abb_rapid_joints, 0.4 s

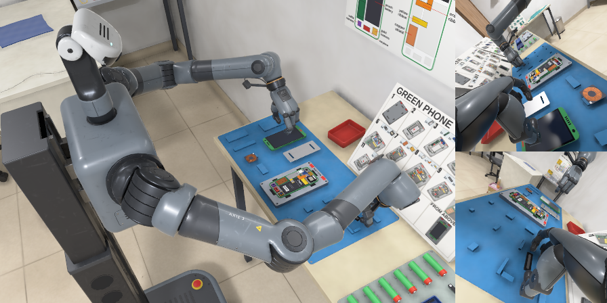R joints 49 46 -45 65 101 -79 -75, 612 -239 4, -6 -1 -100, -2 100 -1, 26, tips 17 17 108, 27 75 109, 6 44 75, -13 40 67. L joints 44 48 -38 96 89 -73 -43, 583 124 86, 0 0 -100, -11 99 0, 22, tips 17 -19 108, 26 -73 110, 6 -44 75, -13 -40 67. Torso joints 681. Base. Camera 71 -787 981, 23 69 -69, 91 -41 -11
T_ROB_R: MoveAbsJ [49.4,46.4,-44.6,64.6,101.4,-78.6,-74.8], vmax, fine, tool0;
T_ROB_R: g_MoveTo 25.8;
T_ROB_R: Set_thumb [17.4,17.2,107.9];
T_ROB_R: Set_index [26.6,75.4,109.0];
T_ROB_R: Set_middle [5.6,43.8,75.1];
T_ROB_R: Set_ring [-13.1,40.2,67.0];
T_ROB_L: MoveAbsJ [43.9,48.5,-38.5,95.7,89.2,-72.5,-42.6], vmax, fine, tool0;
T_ROB_L: g_MoveTo 22.3;
T_ROB_L: Set_thumb [17.0,-19.5,107.8];
T_ROB_L: Set_index [26.3,-72.9,109.5];
T_ROB_L: Set_middle [5.6,-43.6,74.7];
T_ROB_L: Set_ring [-13.1,-40.5,66.9];
Set_torso [681.0];
Set_base [0.0,0.0,0.0];

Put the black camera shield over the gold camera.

T_ROB_R: MoveAbsJ [49.1,45.8,-44.8,63.9,101.1,-78.2,-75.3], vmax, fine, tool0;
T_ROB_R: Set_thumb [17.4,17.0,107.9];
T_ROB_R: Set_index [26.9,75.4,109.0];
T_ROB_R: Set_middle [5.6,43.8,75.2];
T_ROB_R: Set_ring [-13.2,40.0,67.0];
T_ROB_L: MoveAbsJ [44.0,48.4,-38.5,95.6,89.2,-72.5,-42.7], vmax, fine, tool0;
T_ROB_L: g_MoveTo 22.5;
T_ROB_L: Set_thumb [16.9,-18.8,107.9];
T_ROB_L: Set_index [26.1,-72.5,109.5];
T_ROB_L: Set_middle [5.6,-43.5,74.3];
T_ROB_L: Set_ring [-13.1,-40.4,67.0];
